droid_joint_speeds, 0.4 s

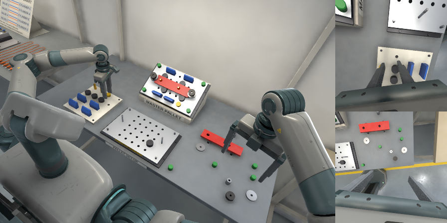R joints 149 69 -111 115 -57 112 -117, 402 -421 313, 0 0 -100, -25 -97 0, 128. L joints 92 58 -85 105 93 -96 -28, 581 361 75, 0 0 -100, -97 -26 0, 45. Torso joints 627. Base. Camera -45 -347 867, 64 31 -71, 52 -85 9

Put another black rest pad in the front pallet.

[-0.01, 0.00, 0.00, 0.00, -0.01, -0.01, 0.00, 0.00, -0.02, 0.13, -0.07, 0.07, -0.03, 0.08, -0.06, 0.65, 0.004, 0.000, 0.000, 0.000]
